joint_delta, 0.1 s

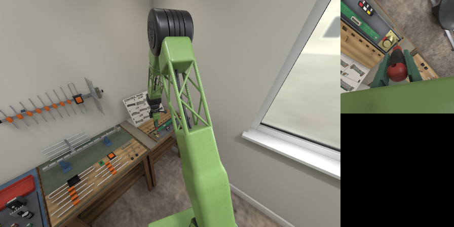R joints -7 32 116 0 32 93, 741 81 159, 0 0 -100, -100 -7 0, 32. Torso joints 615. Base. Camera 24 170 761, 79 -23 -56, -28 -96 0

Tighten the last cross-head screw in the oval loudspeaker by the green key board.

R500502501500497582468
